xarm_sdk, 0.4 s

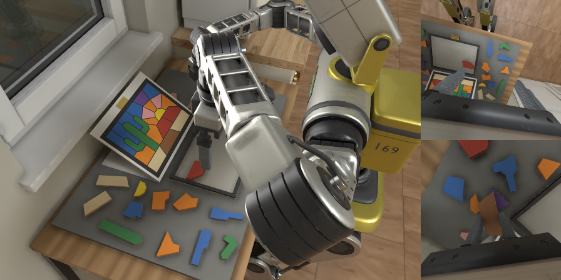R 454 -204 75, 1 0 -100, -82 57 -1, 34. L 269 211 330, 0 0 -100, 0 100 0, 110. Base. Camera 132 637 839, 22 -63 -75, -94 -33 0
right.set_servo_cartesian([453.8, -203.9, 74.9, -179.6, 0.3, -124.7])
right.set_gripper_position(265)
left.set_servo_cartesian([268.7, 210.6, 330.1, -180.0, 0.0, 180.0])
left.set_gripper_position(850)
base.move(0.0, 0.0, 0.0)

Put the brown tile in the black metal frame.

right.set_servo_cartesian([442.5, -185.3, 74.5, -179.9, 0.4, -142.9])
right.set_gripper_position(244)
base.move(-0.1, 0.0, 0.0)
